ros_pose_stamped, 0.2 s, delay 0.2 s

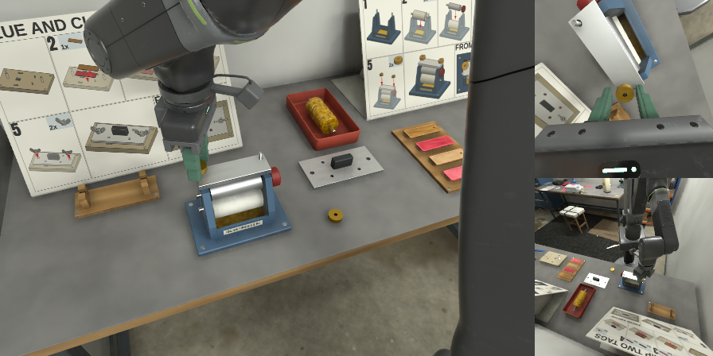R 584 -11 132, 1 0 -100, -66 75 0, 35. Base. Camera 210 187 535, 50 -47 -72, -66 -75 2
pose: {position: {x: 0.5837, y: -0.0114, z: 0.1322}, orientation: {x: -0.353, y: 0.936, z: 0.000, w: 0.004}}
gripper: {position: 0.0352}
base: {forward: 0.0000, left: 0.0000, turn_left: 0.000}

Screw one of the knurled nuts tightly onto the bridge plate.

pose: {position: {x: 0.5832, y: -0.0105, z: 0.1321}, orientation: {x: -0.705, y: 0.709, z: 0.001, w: 0.001}}
base: {forward: -0.0002, left: 0.0001, turn_left: 0.000}
